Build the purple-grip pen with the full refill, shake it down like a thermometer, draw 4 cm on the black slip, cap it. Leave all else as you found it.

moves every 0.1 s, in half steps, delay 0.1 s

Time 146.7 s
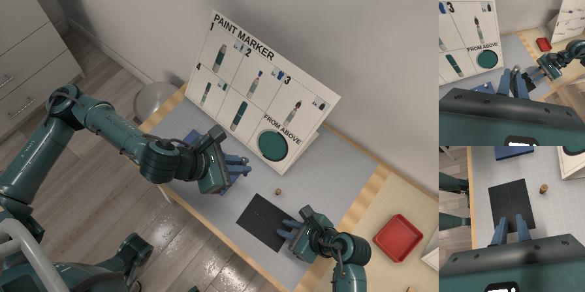C566 R540708288454582534560501580020e549662196 L513642314582553521525500403010e414640346

L496646499492500528500
L504426496504500484500e500468497
L503364489508500475500
L503580483494500520500
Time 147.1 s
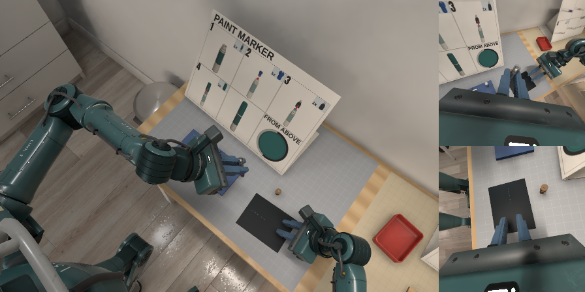C566 R540708288454582534560501580020e549663196 L513642313582554521525500403010e415640346

L507646493492500528500
L500434497504500484500e499474499
L492366494508500475500
L492578494494500520500
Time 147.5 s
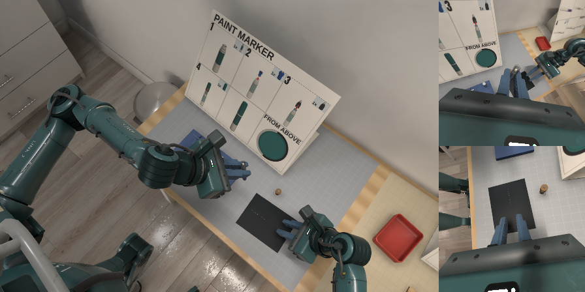C566 R540708288454582534560501580020e549662196 L513642311582554521525500403010e416640345

L500642506492500528500
L497426511504500484500e486472503
L489366503
L487582493494500517500
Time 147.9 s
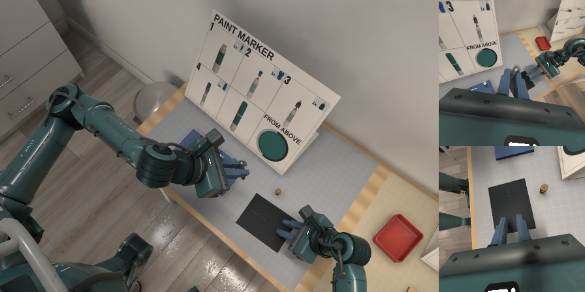C566 R540708288454582534560500580020e549663196 L512642312581554522525501403010e414640346

L497642497
L501426499504500484500e499468499
L500280497513500459500
L497356494510500473500
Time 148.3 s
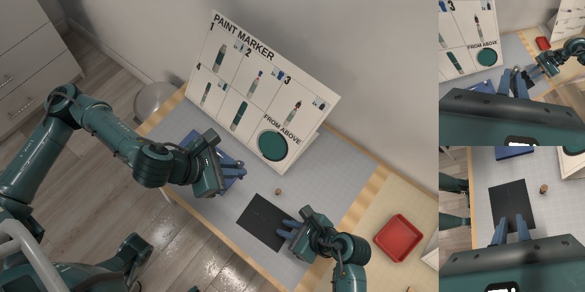C566 R540708288454582534560501580020e549662196 L512641312582553522525500403010e415638345

L503468503
hold
hold
L500656503490500533500e499556507
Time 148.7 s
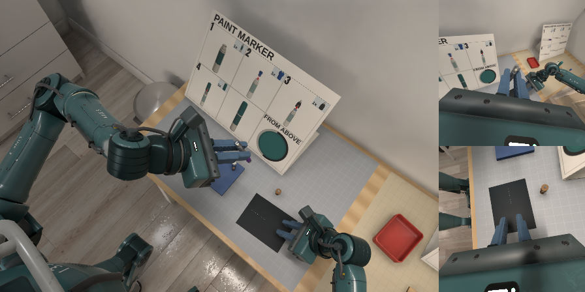C566 R540708288454582534560501580020e549662196 L511631312585547523525501403010e415636345

L500760506483500554500
L504582504494500514500
L508352497508500469500e499442496
L503450489503500492500
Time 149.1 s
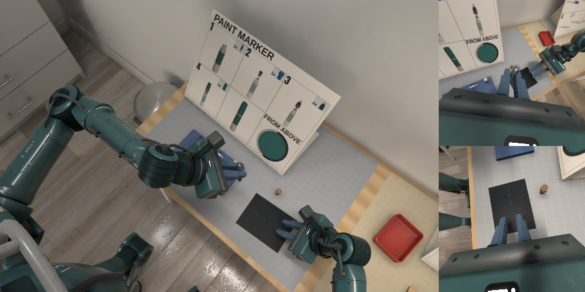C566 R540708288454582534560501580020e549663196 L513651313578559520525500403010e415642346

L503658489490500533500
L508558503496500510500e506522500
L504344507511500469500
L494442500504500493500
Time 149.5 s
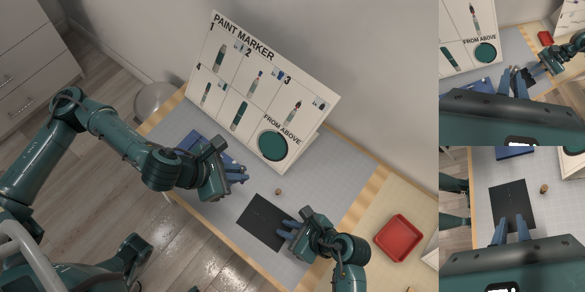C566 R540708288454582534560501580020e549662196 L514651312578559520525500403010e416641345

L494654497490500533500e506554500
L504558504496500510500
L501348504508500469500
L494448500503500492500e497478500
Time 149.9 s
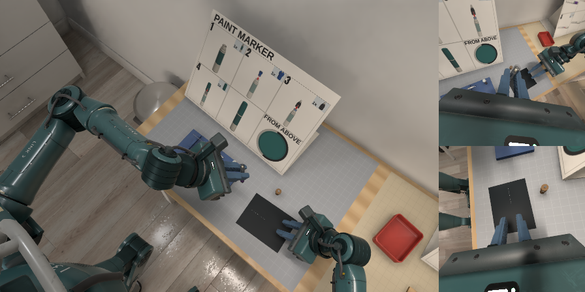C566 R540709288454582534560501580020e549662196 L514650312579558520525500403010e416642345

L496662501492500534500
L500560506497500508500e493520504
L493352499508502469500
L486448494503500494500
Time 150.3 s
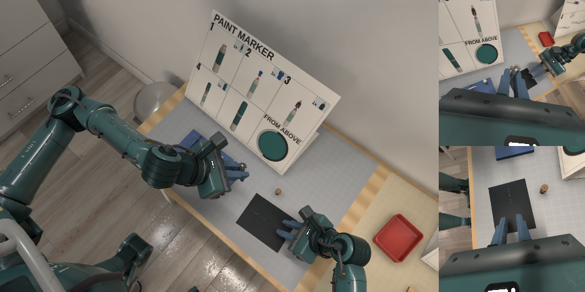C566 R540709288454582534560501580020e549663196 L513651313579558521525500403010e415642346

L492656500490500535500e504554501
L507558507496500510500
L510352501508500469500
L503448497503500492500e501476499
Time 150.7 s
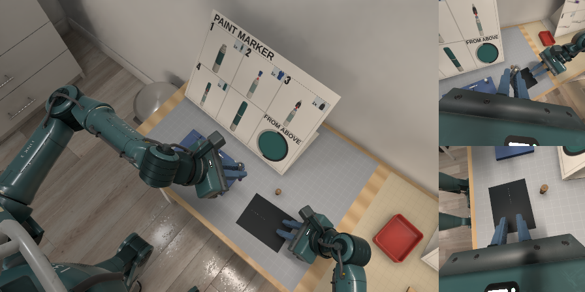C566 R540709288454582534560501580020e549663196 L513651313578559520525500403010e415642346

L500658503490500533500
L500560511496500510500
L494350503510500470500e490446501
L497446494504500493500
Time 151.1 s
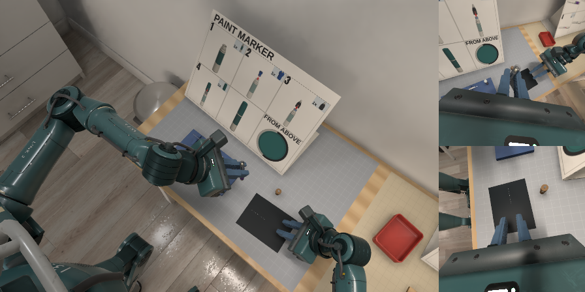C566 R540709288454582534560501580020e549662196 L513652314579559520525500403010e414642346

L507654496490500533500e514550497
L511560503496500510500
L499346501508500469500
L493442499503500492500e497474500
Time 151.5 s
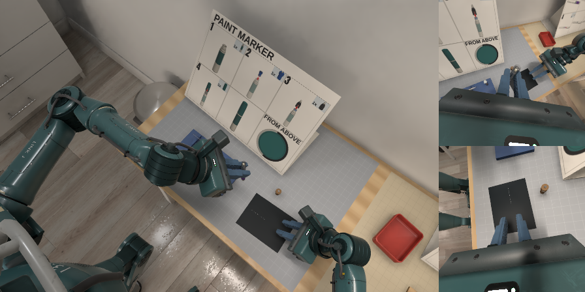C566 R540709288454582534560501580020e549663196 L514651314579558520525500403010e415642346

L501662501490500533500
L506562500496500510500
L496344490510500470500e497438497
L487438490504500493500
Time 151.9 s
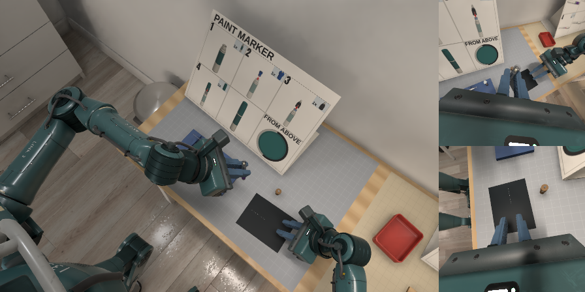C566 R540709288454582534560501580020e549662196 L514651314579558520525500403010e416642346

L490650499490500533500
L499562504496500510500e499522501
L497354494510500470500
L496448487504500493500e501474499
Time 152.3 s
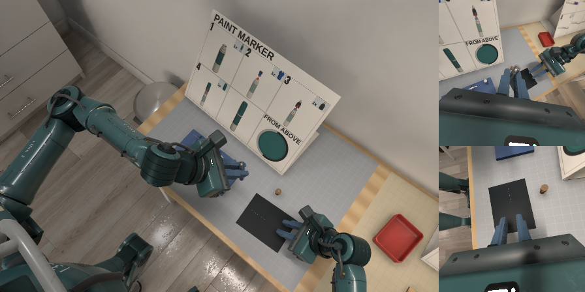C566 R540709288454582534560501580020e549662196 L513651313579558521525500403010e415641346

L501662493489500534500
L501564504496500510500e497522503
L490354499508500469500
L487450496503500492500
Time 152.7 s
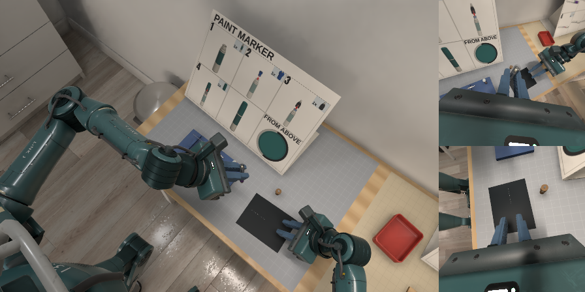C566 R540708288454582534560501580020e549662196 L513651312579558520525500403010e415641346

L500662500492500534500e508560500
L514564506497500511500
L511350497508500469500e503442494
L501444493503500492500
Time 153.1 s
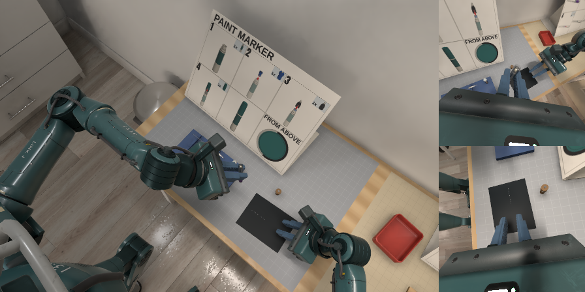C566 R540709288454582534560501580020e549663196 L514652312579558521525500403010e416642345

L499660499490500533500
L501566504497500511500e501524501
L499352499510500470500
L496450493501500493500e501474499
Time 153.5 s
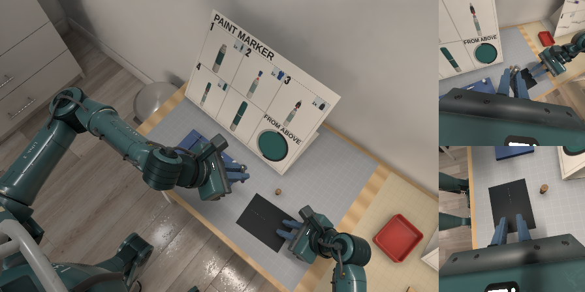C566 R540708288454582534560501580020e549662196 L514652312579558521525501403010e416642345

Re500504500 L501666496489500534500
L507562507496500510500e499524501
L503328506510500465500
L496292501513500462500
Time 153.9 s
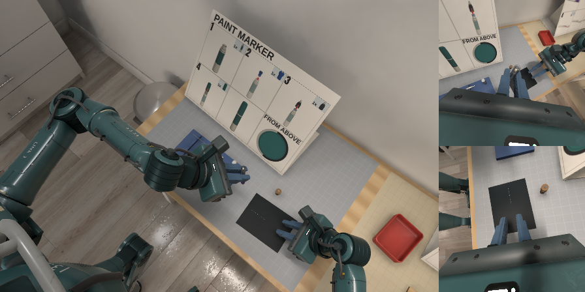C566 R540709288454582534560501580020e549663196 L515653312579558520525500403010e416642345

L497416500506500483500
hold
hold
hold
